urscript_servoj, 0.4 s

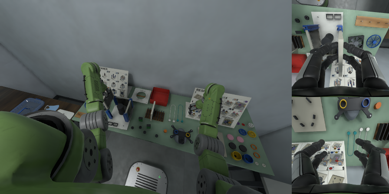R joints 6 16 35 59 125 141 29, 578 -246 210, 0 0 -100, 0 100 0, 78, tips 18 -47 146, 18 47 147, -18 47 147, -18 -47 147. L joints 33 -1 78 32 124 141 6, 479 455 284, 0 2 -100, -7 100 2, 6, tips 18 12 146, 18 -11 146, -18 -10 146, -18 12 146. Torso joints 848. Base. Head 16 52. Camera 107 21 888, 59 17 -79, 27 -96 0
servoj([0.0986, 0.2739, 0.6151, 1.0251, 2.1818, 2.4679, 0.5125]) # right
rq_move(97) # right
set_thumb([0.018, -0.047, 0.146]) # right
set_index([0.018, 0.047, 0.147]) # right
set_middle([-0.018, 0.047, 0.147]) # right
set_ring([-0.018, -0.047, 0.147]) # right
servoj([0.5689, -0.0106, 1.3693, 0.5640, 2.1728, 2.4617, 0.1104]) # left
rq_move(242) # left
set_thumb([0.018, 0.012, 0.146]) # left
set_index([0.018, -0.011, 0.146]) # left
set_middle([-0.018, -0.010, 0.146]) # left
set_ring([-0.018, 0.012, 0.146]) # left
set_torso([0.848])
set_base([0.000, 0.000, 0.0000])
set_head([0.2774, 0.9013])

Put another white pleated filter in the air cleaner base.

set_index([0.018, 0.047, 0.146]) # right
set_middle([-0.018, 0.047, 0.146]) # right
set_ring([-0.018, -0.047, 0.146]) # right
servoj([0.5685, -0.0197, 1.3499, 0.5831, 2.1873, 2.4427, 0.1254]) # left
rq_move(255) # left
set_thumb([0.018, -0.009, 0.135]) # left
set_index([0.018, 0.019, 0.129]) # left
set_middle([-0.018, 0.020, 0.128]) # left
set_ring([-0.018, -0.017, 0.130]) # left
set_base([0.000, 0.000, -0.0003])
set_head([0.2746, 0.9013])
